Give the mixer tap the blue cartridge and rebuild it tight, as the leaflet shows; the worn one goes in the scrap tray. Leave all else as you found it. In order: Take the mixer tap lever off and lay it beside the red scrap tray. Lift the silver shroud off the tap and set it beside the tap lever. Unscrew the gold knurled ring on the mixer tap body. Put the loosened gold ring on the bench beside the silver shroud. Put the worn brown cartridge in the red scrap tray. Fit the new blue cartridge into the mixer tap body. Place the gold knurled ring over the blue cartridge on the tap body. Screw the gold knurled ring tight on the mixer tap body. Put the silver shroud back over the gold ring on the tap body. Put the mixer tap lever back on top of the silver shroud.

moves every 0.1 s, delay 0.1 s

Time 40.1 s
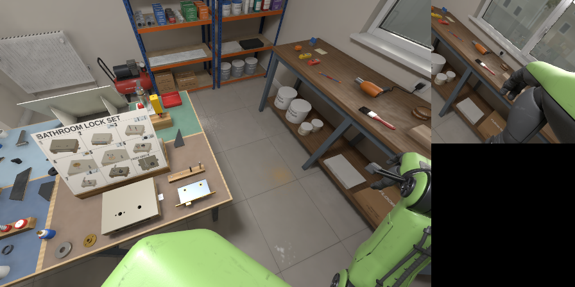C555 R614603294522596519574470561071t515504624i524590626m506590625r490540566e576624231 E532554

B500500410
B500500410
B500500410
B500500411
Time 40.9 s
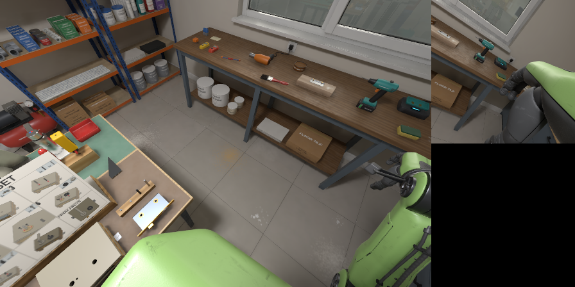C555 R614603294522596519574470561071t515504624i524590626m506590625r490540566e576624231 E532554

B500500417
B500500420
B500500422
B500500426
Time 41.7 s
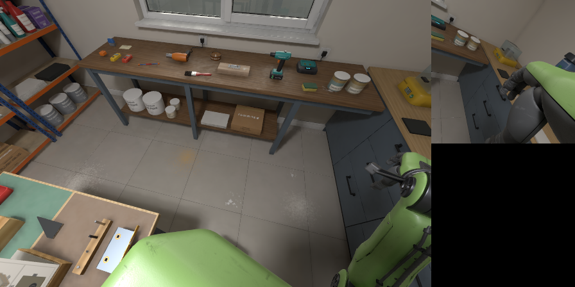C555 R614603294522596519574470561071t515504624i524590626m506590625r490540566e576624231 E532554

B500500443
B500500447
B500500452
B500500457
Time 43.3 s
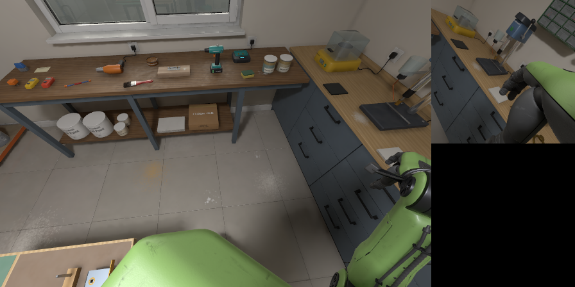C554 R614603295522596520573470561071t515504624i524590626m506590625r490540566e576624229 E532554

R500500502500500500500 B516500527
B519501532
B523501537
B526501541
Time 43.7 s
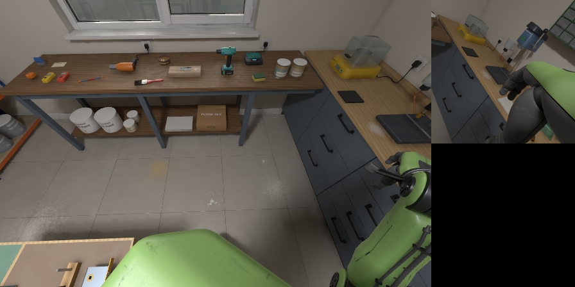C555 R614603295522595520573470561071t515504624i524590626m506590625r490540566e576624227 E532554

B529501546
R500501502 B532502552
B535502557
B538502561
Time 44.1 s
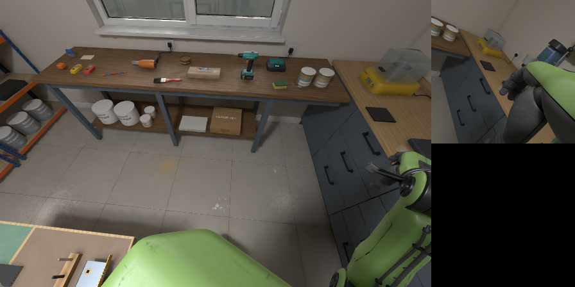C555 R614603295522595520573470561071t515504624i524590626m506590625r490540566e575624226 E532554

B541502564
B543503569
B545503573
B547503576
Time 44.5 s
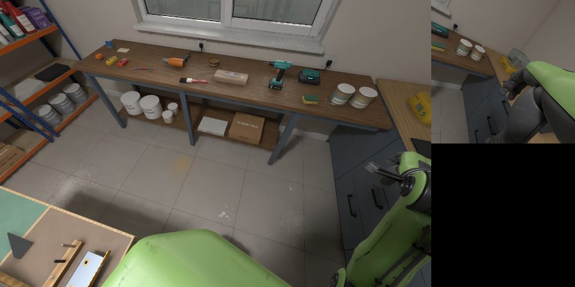C555 R614603295522596520573470561071t515504624i524590626m506590625r490540566e575624225 E532554

B549504578
B551504581
B552504582
B553504584
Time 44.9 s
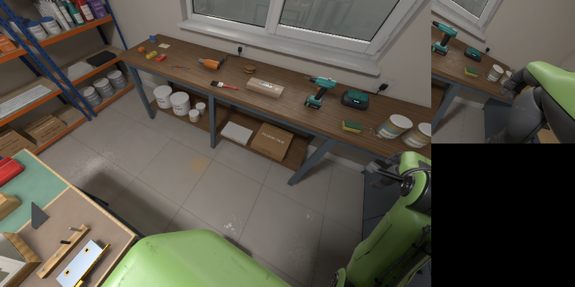C555 R614603295522596520573470561071t515504624i524590626m506590625r490540566e574624224 E532554

B554505587
B554505587
B555505587
R498499501 B555505587
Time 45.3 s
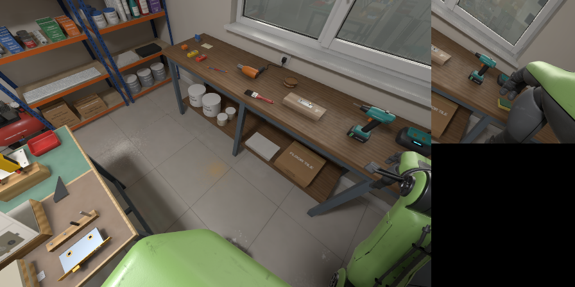C555 R614603295522596520573471561071t515504624i524590626m506590625r490540566e574624224 E532554

B555505587
B554505586
B554505586
B553505584
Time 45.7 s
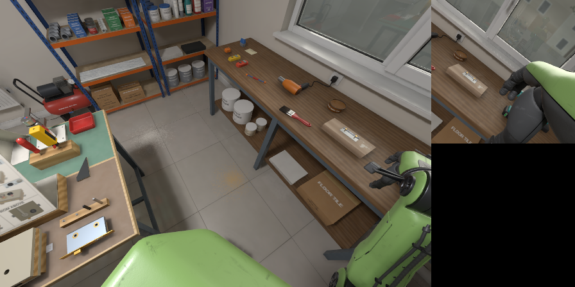C555 R614603295522596520573471561071t515504624i524590626m506590625r490540566e574624224 E532554

B552505582
B551504580
B549504577
B548504576
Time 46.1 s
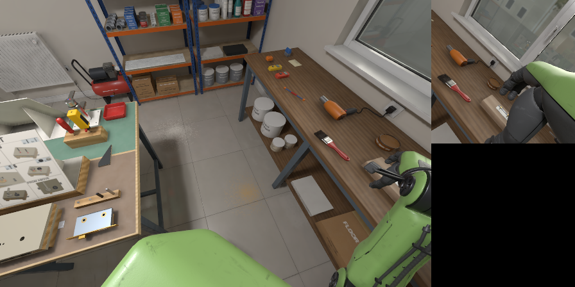C555 R614603295522596520573471561071t515504624i524590626m506590625r490540566e574624225 E532554

B546504573
B543504568
B541503564
B539503560
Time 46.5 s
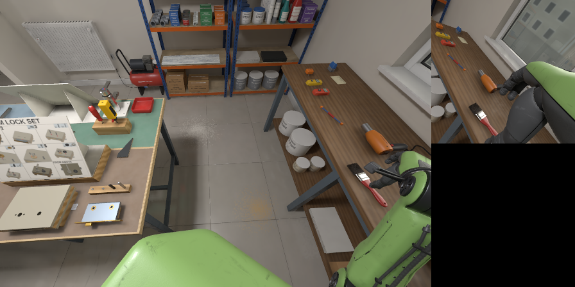C555 R614603295522596520573471561071t515504624i524590626m506590625r490540566e575624225 E532554

B536503555
B533503551
R499500499 B530502544
B527502538
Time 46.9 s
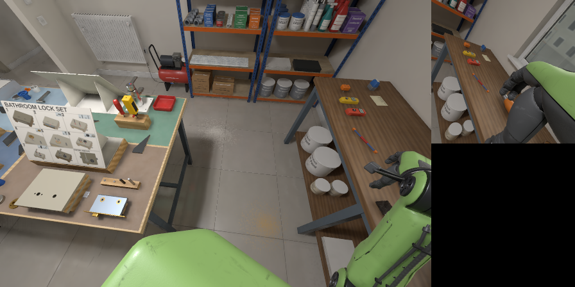C555 R614603295522596520573471561071t515504624i524590626m506590625r490540566e575624226 E532554

B523502533
B520501528
B517501522
B513501518
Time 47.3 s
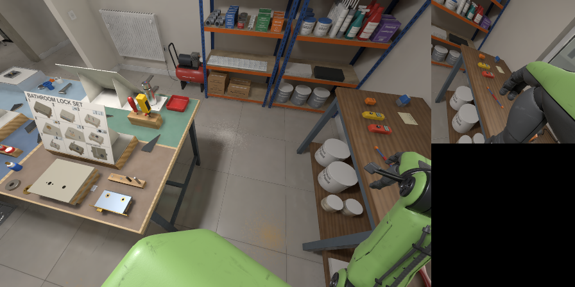C555 R614603294522596519573471561071t515504624i524590626m506590625r490540566e576624227 E532554

B509501514
R500499498 B506501510
hold
B502501503
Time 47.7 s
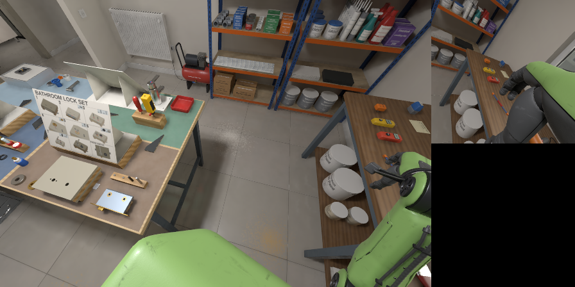C555 R614603294522596519573470561071t515504624i524590626m506590625r490540566e576624228 E532554

B505501503
B511501505
B516501504
B520501502
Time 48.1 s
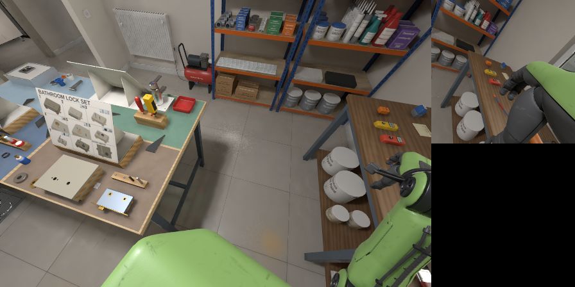C554 R614603294523595520573470561071t515504624i524590626m506590625r490540566e576624228 E532554

B524501501
R500500500 B529501500
B533500499
B537500499
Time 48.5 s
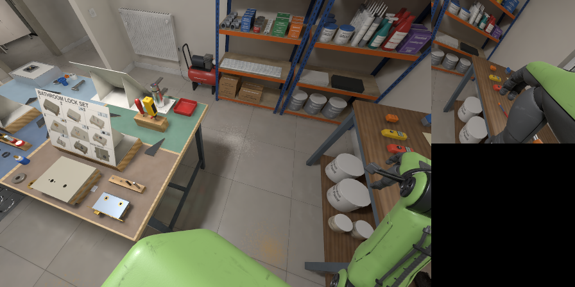C554 R614603294523595520573470561071t515504624i524590626m506590625r490540566e576624227 E532554

B541500502
B546500504
B549499505
B553499507
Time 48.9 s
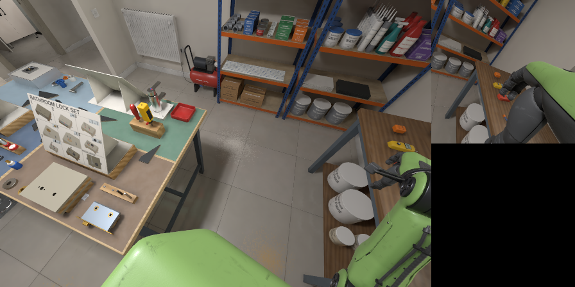C555 R614603294522595520573470561071t515504624i524590626m506590625r490540566e575624226 E532554

B556499511
B559499513
B562499515
B565499517
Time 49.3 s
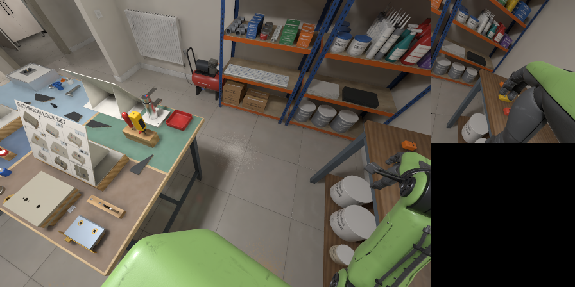C555 R614603294522595520573470561071t515504624i524590626m506590625r490540566e575624226 E532554

B568500520
B570500521
B572500522
B573500522
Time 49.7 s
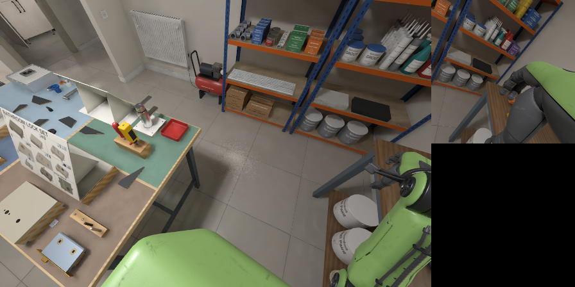C555 R614603294522595519573470561071t515504624i524590626m506590625r490540566e574624225 E532554

R499500501 B575501525
B576501525
B577501524
B578501523
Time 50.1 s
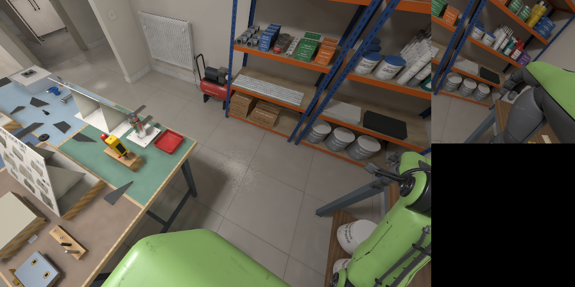C555 R614603295522596520573470561071t515504624i524590626m506590625r490540566e574624225 E532554

B578501524
B578501524
B578501524
B577501524
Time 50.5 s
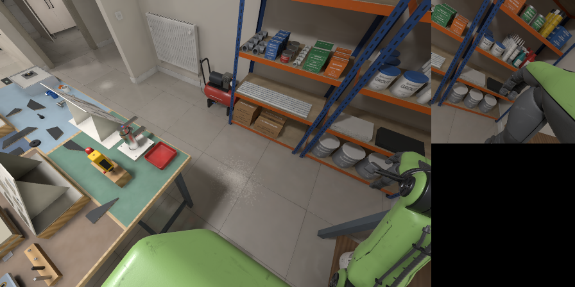C555 R614603295522596520573470561071t515504624i524590626m506590625r490540566e574624225 E532554

B576501524
B576502523
B574502523
B572501521
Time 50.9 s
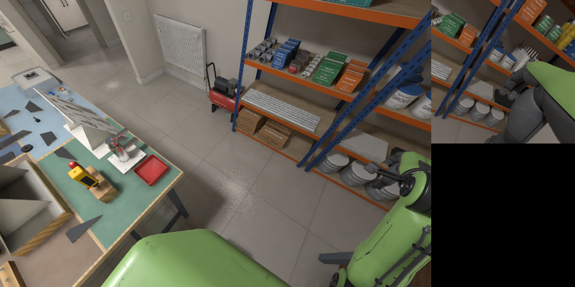C555 R614603295522596520573470561071t515504624i524590626m506590625r490540566e574624225 E532554

B570501519
B568501520
B566501520
B563501519
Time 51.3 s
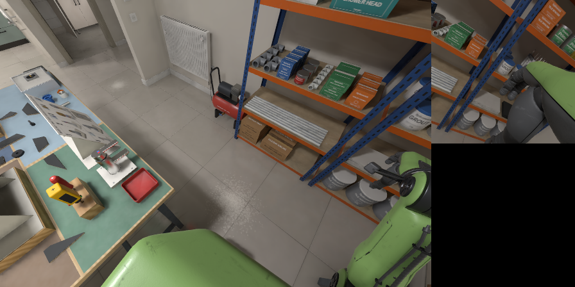C555 R614603295522596520573470561071t515504624i524590626m506590625r490540566e574624225 E532554

R500500499 B561501518
B558501517
B554501515
R499499500 B550501514
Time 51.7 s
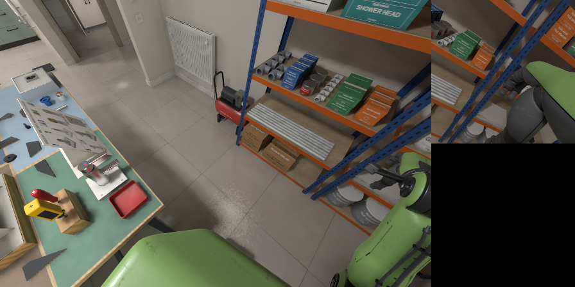C555 R614603294522596519573470561071t515504624i524590626m506590625r490540566e575624225 E532554

B546501513
B543501512
B539501511
B535500509
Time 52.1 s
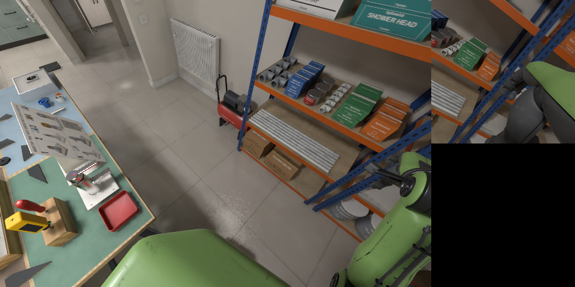C555 R614603294522596519573470561071t515504624i524590626m506590625r490540566e575624226 E532554

B530500508
B526500508
B521500507
B516500505
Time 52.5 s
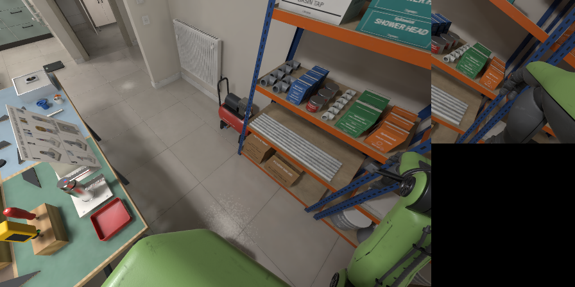C555 R614603294522596519573470561071t515504624i524590626m506590625r490540566e575624227 E532554

B512500504
B507500502
B503500501
B503500504
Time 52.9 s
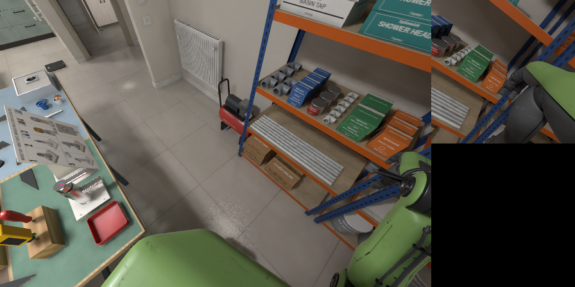C555 R614603294522596519573471561071t515504624i524590626m506590625r490540566e576624228 E532554

B507500511
B512500519
B518501527
B523501535
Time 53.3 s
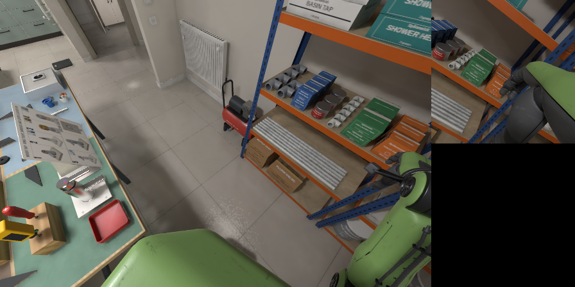C554 R614603295522595520573470561071t515504624i524590626m506590625r490540566e576624228 E532554

B527501542
B531502548
R499500501 B535502555
B539502560
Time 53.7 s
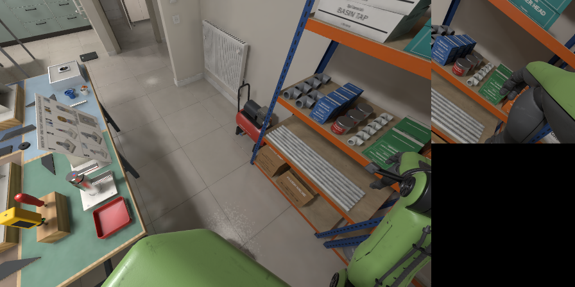C554 R614603295522595520573470561071t515504624i524590626m506590625r490540566e575624226 E532554

B543503566
B546503571
R499500502 B549504574
B551504578
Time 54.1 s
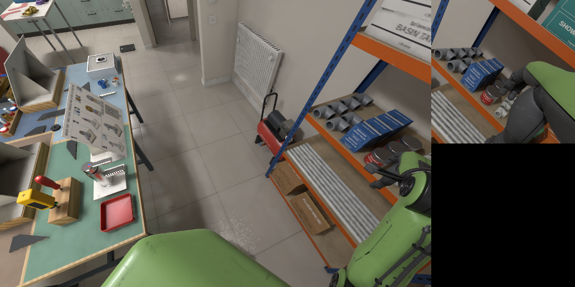C555 R614603295522596520573470561071t515504624i524590626m506590625r490540566e575624225 E532554

B553504581
B554504582
B555505585
B556505587
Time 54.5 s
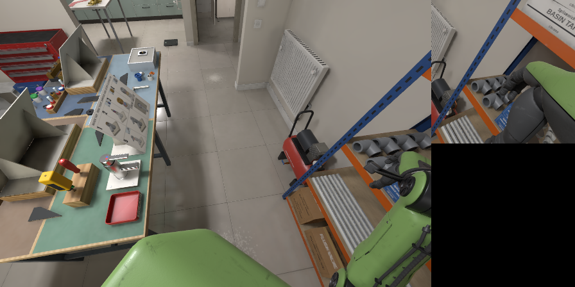C555 R614603295522596520573471561071t515504624i524590626m506590625r490540566e574624224 E532554

B556505585
B555505583
B554505583
B553504581
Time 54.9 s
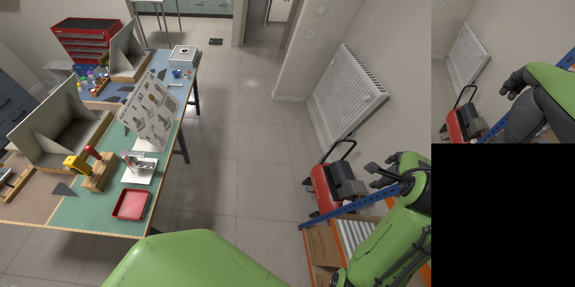C555 R614603295522596520573471561071t515504624i524590626m506590625r490540566e574624224 E532554

B551504577
B549504574
B546504571
B542503565
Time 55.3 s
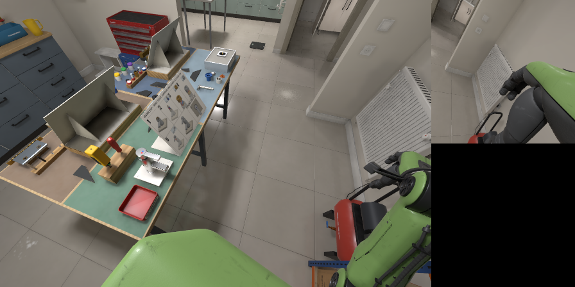C555 R614603295522596520573471561071t515504624i524590626m506590625r490540566e574624225 E532554

B539503559
B535503553
B532502548
B527502540
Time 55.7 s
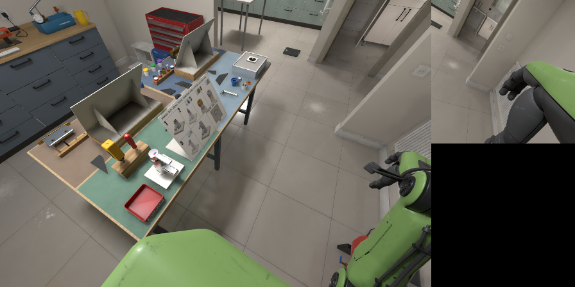C555 R614603295522596519573471561071t515504624i524590626m506590625r490540566e575624226 E532554

B523502532
R499499498 B517501525
R499499498 B513501517
R500499497 B507501511
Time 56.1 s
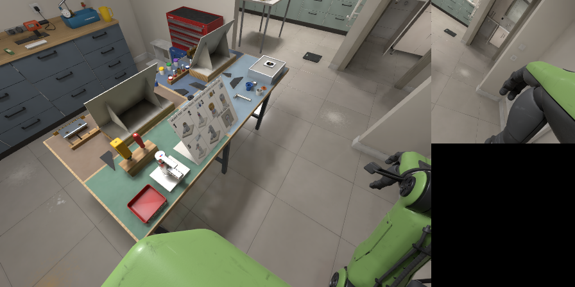C555 R614603294522596519573471561071t515504624i524590626m506590625r490540566e576624227 E532554

hold
hold
hold
R499500500
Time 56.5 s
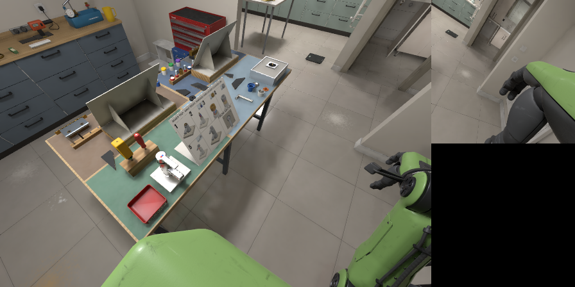C555 R614603294522595519573470561071t515504624i524590626m506590625r490540566e576624229 E532554

hold
hold
hold
hold
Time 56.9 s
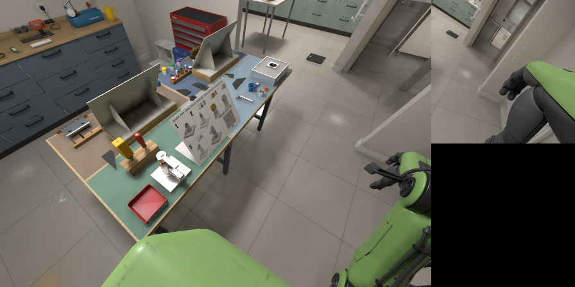C555 R614603294522596519573470561071t515504624i524590626m506590625r490540566e576624228 E532554

B498500500
B489500500
B475500500
B466500505
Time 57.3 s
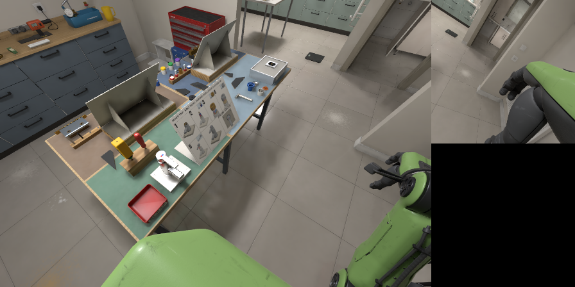C555 R614604294522596519574471561071t515504624i524590626m506590625r490540566e576624228 E532554

B468499509
B480499509
B493499509
B501499510
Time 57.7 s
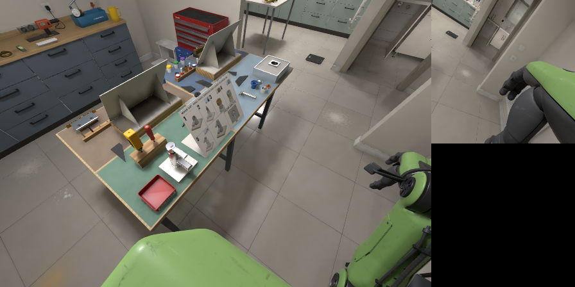C554 R614602295523595520573469561071t515504624i524590626m506590625r490540566e578625231 E532554

B502499513
B501499518
B499499525
B499499533
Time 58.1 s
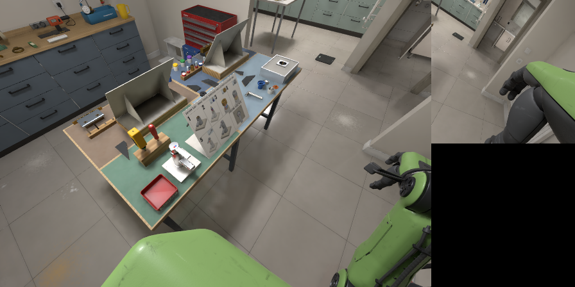C555 R614603294522596519573471561071t515504624i524590626m506590625r490540566e576624228 E532554

R499500502 B500499541
B500499547
B500499552
B500499558
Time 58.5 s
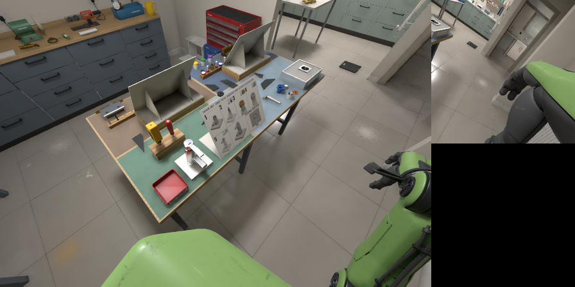C555 R614603294522596519573471561071t515504624i524590626m506590625r490540566e576624227 E532554

B500499563
B500499568
B500499572
B500499576
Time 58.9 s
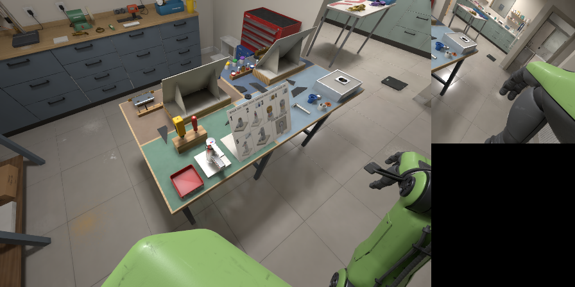C555 R614603295522595520573470561071t515504624i524590626m506590625r490540566e576624227 E532554

R499500501 B500499578
B500499582
B500499584
B500499586
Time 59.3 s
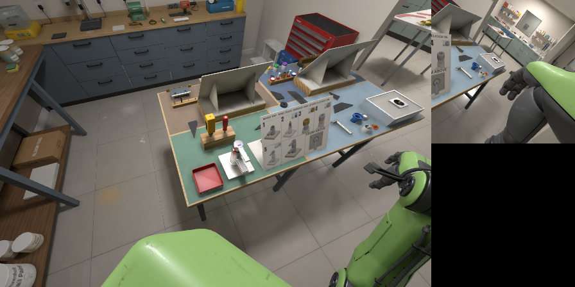C555 R614603295522596520573470561071t515504624i524590626m506590625r490540566e576624226 E532554

R500500501 B500499587
B500500588
B500500588
B500500587
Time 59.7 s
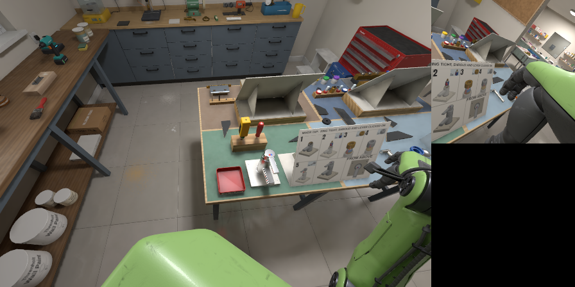C555 R614603295522596520573471561071t515504624i524590626m506590625r490540566e576624226 E532554

B500500587
B500500585
B500500583
B500500580
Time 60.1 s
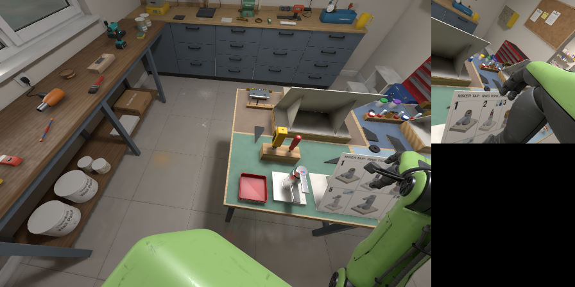C555 R614603295522596520573471561071t515504624i524590626m506590625r490540566e576624227 E532554

B500499577
B500499573
B501499569
B501499564
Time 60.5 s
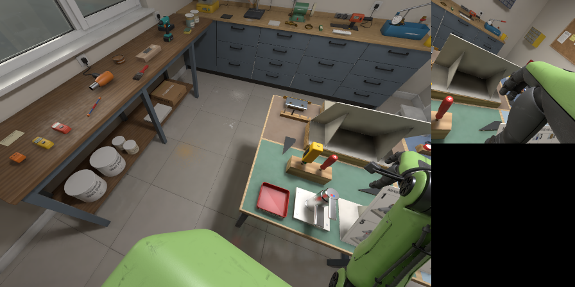C555 R614603295522596520573471561071t515504624i524590626m506590625r490540566e576624227 E532554

R500500500 B500499559
B500499554
B500499548
R499500499 B501499543
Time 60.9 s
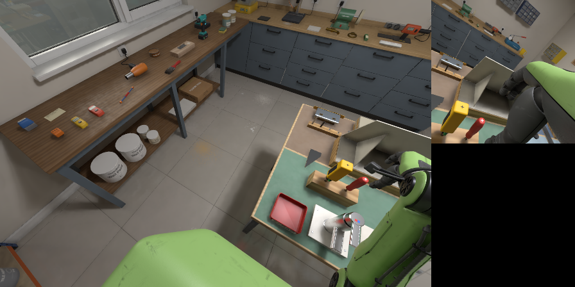C555 R614603295522596520573470561071t515504624i524590626m506590625r490540566e576624227 E532554

B500499536
B500499530
R500500500 B500499523
B501499516
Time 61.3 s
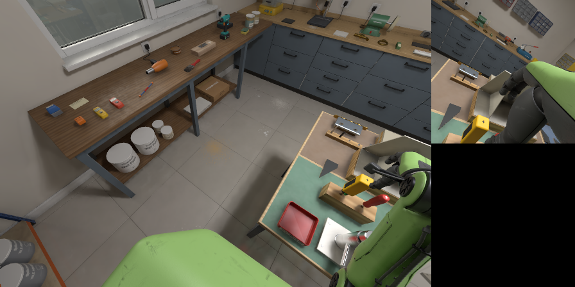C555 R614603294522596520573470561071t515504624i524590626m506590625r490540566e576624228 E532554

R501500499 B501499509
hold
hold
hold
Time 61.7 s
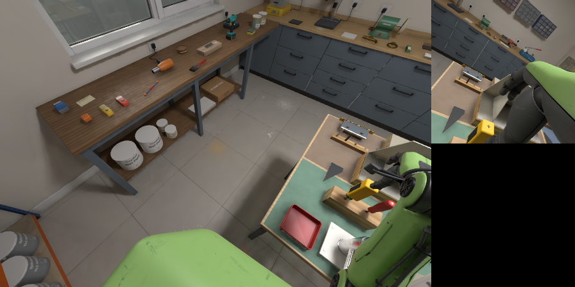C555 R614603294522596519573470561071t515504624i524590626m506590625r490540566e576624228 E532554

B500500500
E488498
E463495
E430491
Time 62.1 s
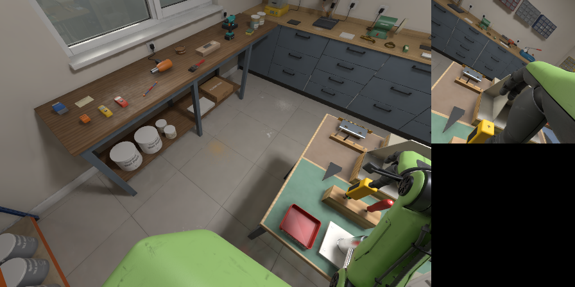C554 R613603297522595520572470563071t515504624i524590626m506590625r490540566e576624230 E531554

E397487
E371483
E355481
E351480
